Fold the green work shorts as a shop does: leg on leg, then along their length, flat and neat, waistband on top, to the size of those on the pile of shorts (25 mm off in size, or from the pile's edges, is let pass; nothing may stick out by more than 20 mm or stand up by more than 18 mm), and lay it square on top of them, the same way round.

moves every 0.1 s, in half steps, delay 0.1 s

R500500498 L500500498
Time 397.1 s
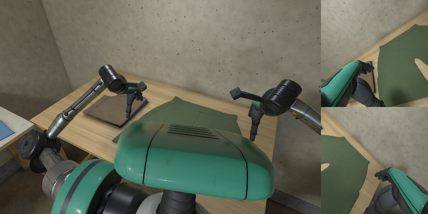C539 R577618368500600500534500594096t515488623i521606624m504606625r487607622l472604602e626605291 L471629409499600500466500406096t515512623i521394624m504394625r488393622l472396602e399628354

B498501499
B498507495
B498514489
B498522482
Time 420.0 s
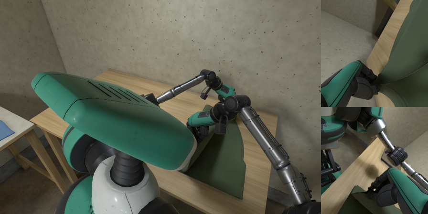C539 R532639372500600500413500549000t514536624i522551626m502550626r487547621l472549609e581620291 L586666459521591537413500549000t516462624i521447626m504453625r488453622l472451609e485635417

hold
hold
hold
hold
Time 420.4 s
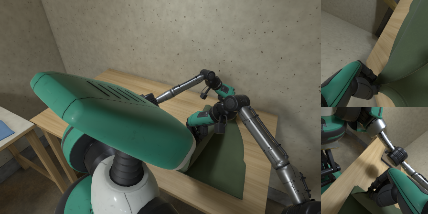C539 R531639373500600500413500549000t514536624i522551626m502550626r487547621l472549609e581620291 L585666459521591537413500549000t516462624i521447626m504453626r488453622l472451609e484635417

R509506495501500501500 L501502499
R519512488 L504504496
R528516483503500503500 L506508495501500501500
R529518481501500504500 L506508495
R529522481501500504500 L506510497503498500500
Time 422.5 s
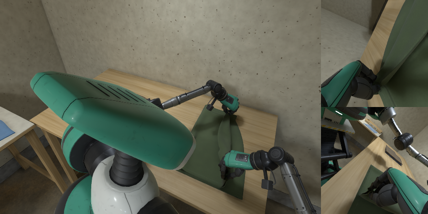C539 R561672355486599508414484548000t514536624i522551626m502550627r487547621l472549609e581640261 L591679456515589542411494545000t516462624i521447626m504453625r488453622l472451609e491637411

R513536491501500504500 L501510499503498500500
R510532493 L501510499
R509528495501500501500 L503508500501500501500
R506516495
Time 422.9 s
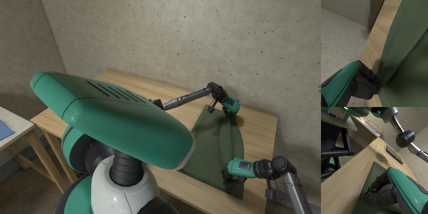C539 R565681353483598509414481548000t514536624i522551626m501550627r487547621l472549609e580643259 L592682456514589544411492545000t516462624i521447626m504453625r488453622l472451609e491638410

hold
hold
hold
hold
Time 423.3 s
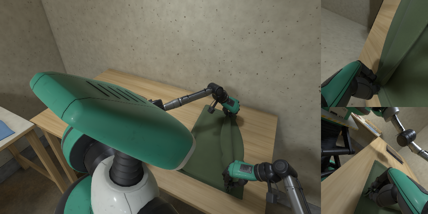C539 R566683352483598510415480548000t514536624i522551626m501550627r487547621l472549609e580643258 L592682456513589544411491544000t516462624i521447626m504453625r488453622l472451609e492638410

L500500500
R499502501501500501500
Rt503522491i498493496m502497497r499509502l497508502 Lt502480492i499510496m500499499r499492502l497493502
R500500500501498501500t501493501i500518502m501520502r498529504l495525503 Lt499509501i500484502m499475503r498471503l495474503
Rt501466501i501540501m502544501r498543501l499541499e503494500 L500498500500500503500t499535501i500462500m500458502r497456500l499459499
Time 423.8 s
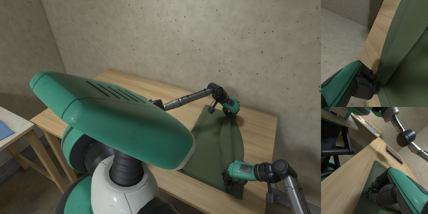C539 R566683352482598510415480548000t514537624i522553626m502552627r487552623l470554611e579644258 L592683456513589544411491544000t516462624i521445627m503450626r487448623l471447611e492638410

Rt501458500i499537500m502541498r500537498l503536496 Lt499543500i499465499m501459499r500467499l503464495
R500496500t500469499m502524497r502521497l504520495 L500496500500500500500t500532499r502484498l504480495
R499496499i499511498m501508497r502509498l503509496 Lt500513498i500489498m501490497r502491498l502491496
R500494500 L499496499
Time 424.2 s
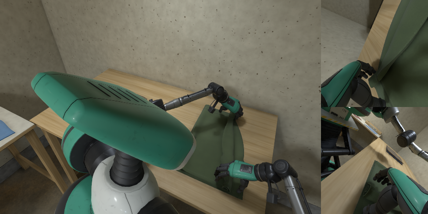C539 R566683352482598510414479547079t515499625i521591626m504594626r487594622l472592608e580643258 L592682456513589544411491544079t515501625i521409626m504406626r487409623l471406607e493637410

R501494499l500505498 L500496497
R501494499 L501494499m500499500
R501492499 L501490499
R503488497 L503486497
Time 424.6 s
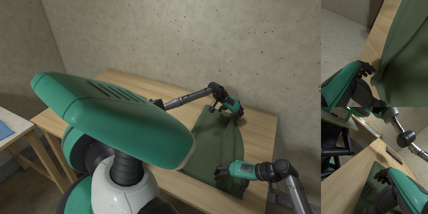C539 R566682352482598510414479547083t515497624i521596626m504596625r487596622l472596606e580643258 L593681456513589544411491544083t515503624i521404625m504404625r487404622l473407608e493637410

R503484497 L503484497
R504480499 L504480499
R504476499 L504474499
R506470500497506497500 L497468494497496500500
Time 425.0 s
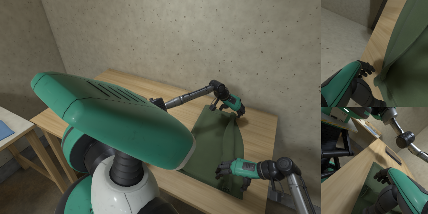C539 R567679352482598510414479547083t515497624i521596626m504596625r487596622l472597606e580642258 L593678456513589544411491544083t515503624i521404625m504404625r487404622l473407608e493636410

R507464505495510494500 L491464490496492498500
R507458510493514490500 L485460489493488498500
R504454513492516488500 L482456489490486498500
R502452514492516488500 L479452489490486495500
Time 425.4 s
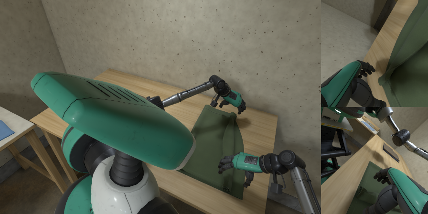C539 R568670353488599508417485554083t515497624i521596626m504596625r487596622l472597606e581638258 L591670454511590542408493539083t515503624i521404625m504404625r487404622l473407608e491635412

R502454514492516488500e508468512 L476452489490486495500
R501456516492516488500 L476456492492488497500
R498458515493514490500 L478460493492488497500
R497468514493512493500 L482470495493490498500
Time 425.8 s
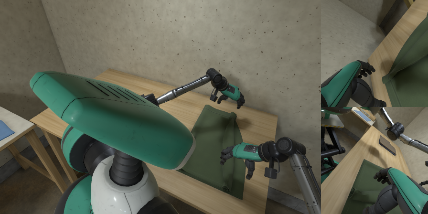C539 R569661356496600503424495564083t515497625i521596626m504596625r487596622l472597606e583632261 L586660452510592537405498530083t515503624i521404625m504404625r487404622l473407608e485635416

R497478511496508496500 L485478498496494498500
R497488506497504497500 L492488500
L496496501499498501500
hold
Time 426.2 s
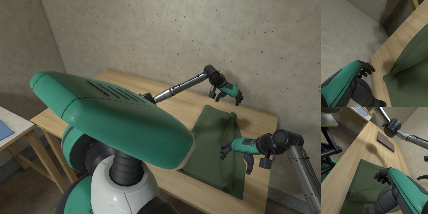C539 R568657358500600500427500568083t515497625i521596626m504596625r487596622l472597606e584629264 L584656451509593535404500526083t515503624i521404625m504404625r487404622l473407608e482635418

L500498497500500500500
hold
hold
L498506507500500497500t500497500i500502500m500502500r500501500l500503501
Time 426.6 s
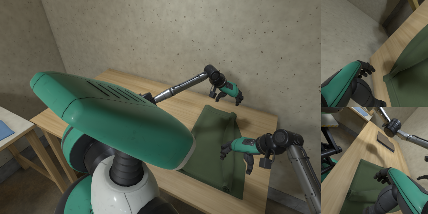C539 R568657358500600500427500568083t515497625i521596626m504596625r487596622l472597606e584629264 L584656451509593535403500526083t515503624i521404625m504404625r487404622l473407608e482635418

L498514513t500491500i500507500m500508500r500507500l500508502
R500500500 L498518515502500496500t500486500i500512500m500512500r500512500l500513501
L501520516502500496500t500487500i500512500m500512500r500512500e490504504
L499524517500500494500t500488500i500512500m500512500r500512500l499505498
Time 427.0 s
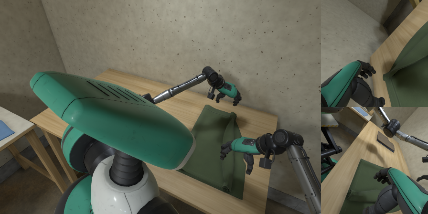C539 R568657358500600500427500568083t515497625i521596626m504596625r487596622l472597606e584629264 L584659454511593535403502526063t515492624i521414625m504414625r487413622l473420611e481636418

L499526517502502493500t500489500i500512500m500512500r500512500l499506499
L498528515502502493500t500490500i500512500m500512500r500512500l500511500
L498530515502500493500t500491500i500512500m500512500r500512500l500513500
L501532516502500493500t500491500i500511500m500511500r500512500l500505500
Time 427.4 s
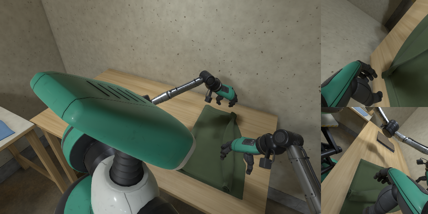C539 R568657358500600500427500568083t515497625i521596626m504596625r487596622l472597606e584629264 L584664457515592536404505527038t515480624i521427626m504427625r487426622l472427609e479639419

L501532513502500493500t500491500i500506500m500505500r500506500l500504500
L502532509502500493500t500497500i500504500m500504500r500504500
L504532507502500493500t500497500
L504532507502500493500t500498499i500503499m500501499
